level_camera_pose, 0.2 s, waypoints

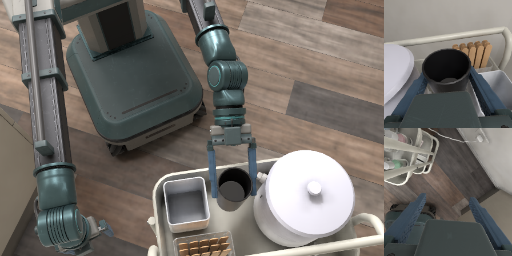R -230 955 112, 0 100 0, -90 0 -44, 80. L 89 815 197, 6 41 -91, -100 0 -7, 69. Camera 1707, 0 92 38, 100 0 0
R442739278500600500410500456080 L522704299506541409400500493069

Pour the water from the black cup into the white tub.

R442737278500600500410500456080 L522702299506542410400500493063
